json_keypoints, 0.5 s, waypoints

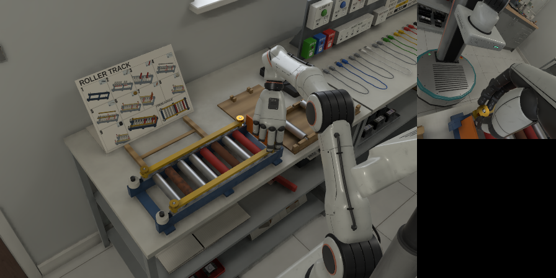R 549 -210 113, 0 1 -100, -72 70 0, 22, tips 21 44 178, 34 87 179, 9 87 179, -14 57 94, -30 56 85. Base. Camera -125 565 1106, 58 -42 -70, -59 -81 0
{"arm": {"points": [549.2, -211.2, 233.3, 564.0, -224.9, 113.2, 534.2, -196.0, 113.4], "thumb": [20.9, 44.2, 177.7], "index": [34.4, 86.9, 178.9], "middle": [8.9, 87.2, 178.7], "ring": [-14.2, 57.1, 94.1], "little": [-30.1, 55.7, 84.8]}, "base": [0.0, 0.0, 0.000]}

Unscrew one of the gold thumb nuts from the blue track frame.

{"arm": {"points": [549.9, -211.2, 232.0, 559.5, -219.5, 112.0, 541.4, -202.5, 112.0], "thumb": [24.5, 76.3, 164.4], "index": [30.8, 73.7, 172.5], "middle": [7.8, 74.6, 171.2], "ring": [-14.1, 56.9, 86.9], "little": [-29.2, 56.8, 78.3]}, "base": [0.1, -0.2, 0.000]}
